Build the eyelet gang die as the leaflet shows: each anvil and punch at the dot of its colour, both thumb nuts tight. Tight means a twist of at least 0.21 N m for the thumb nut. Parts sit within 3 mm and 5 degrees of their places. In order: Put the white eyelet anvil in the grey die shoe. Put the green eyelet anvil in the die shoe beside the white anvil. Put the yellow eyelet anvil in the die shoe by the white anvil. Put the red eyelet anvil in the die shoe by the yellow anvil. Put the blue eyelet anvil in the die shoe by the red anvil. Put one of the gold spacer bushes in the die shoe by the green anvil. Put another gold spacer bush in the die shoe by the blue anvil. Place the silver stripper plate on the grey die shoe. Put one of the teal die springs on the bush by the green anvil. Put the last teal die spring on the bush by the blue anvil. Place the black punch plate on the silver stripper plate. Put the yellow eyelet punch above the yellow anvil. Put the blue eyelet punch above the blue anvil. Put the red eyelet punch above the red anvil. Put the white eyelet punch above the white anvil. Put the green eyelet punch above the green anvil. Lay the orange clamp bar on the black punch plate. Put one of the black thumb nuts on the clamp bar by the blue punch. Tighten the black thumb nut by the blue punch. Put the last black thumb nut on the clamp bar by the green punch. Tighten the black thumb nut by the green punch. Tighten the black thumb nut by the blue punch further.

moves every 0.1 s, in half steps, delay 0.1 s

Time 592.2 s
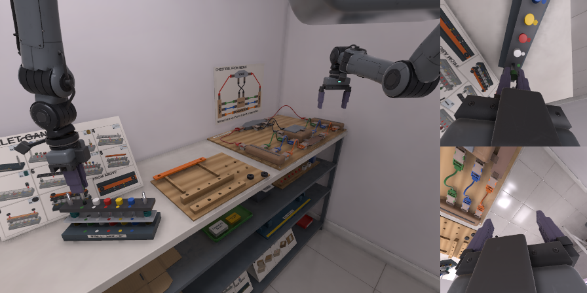C524 R623561491500600499600500493094e625521401 L398588376499600500512500401016e420445368

L500510500
hold
hold
L500506500
L500514500
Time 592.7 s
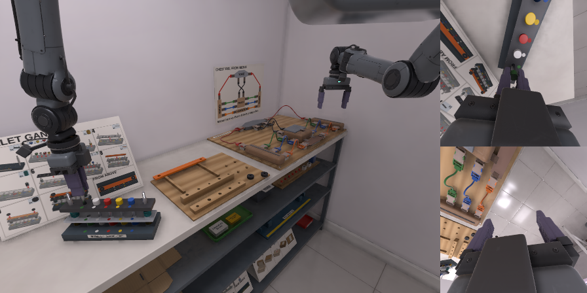C524 R623561491500600499600500493094e625521401 L397590376499600500512500401016e420447369

L502518500
L500516500
L498516500
L498516502
L500516502
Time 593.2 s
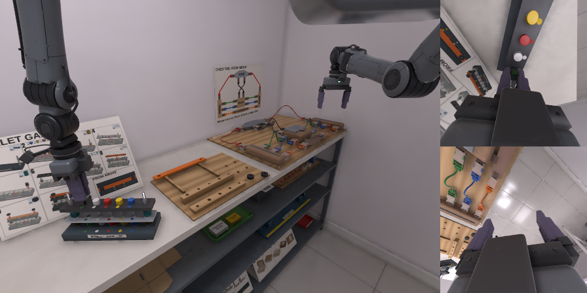C524 R623561491500600499600500493094e625521401 L397595376500600500512500401016e419451369

L500516500
L500516500
L500516500
L500512500
L500508500
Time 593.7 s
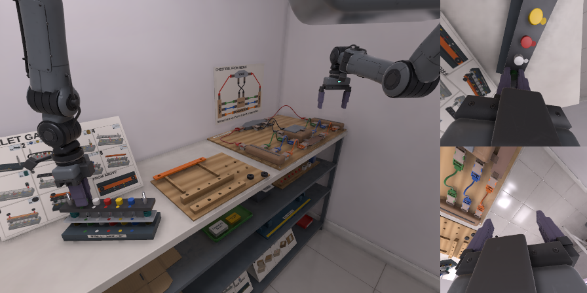C524 R623561491500600499600500493094e625521401 L397599376499600500512500401016e420456369

L498504500
hold
hold
L500502500500500500526
hold
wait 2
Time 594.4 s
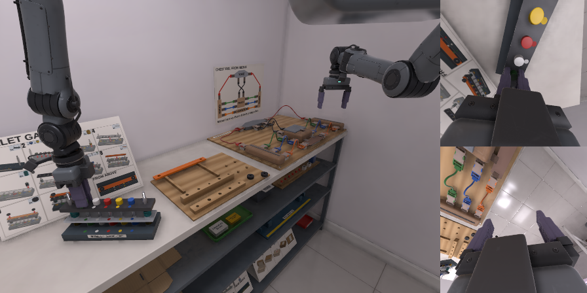C524 R623561491500600499600500493094e625521401 L397600376500600500512500401017e420457369

hold
hold
hold
hold
L500480500
L500458502
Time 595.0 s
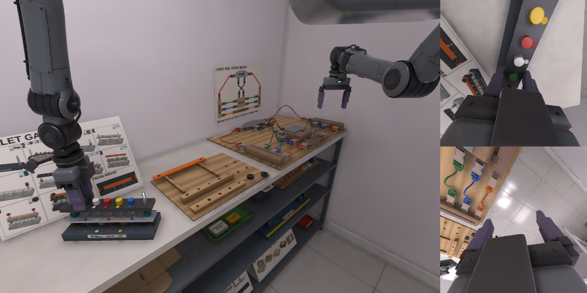C524 R623561491500600499600500493094e625521401 L397599376500600500512500401042e420457369

L503436510500498500500
L514430521500494500500
L530458543500490500500
L544494564500486498500
L553514573500484498500
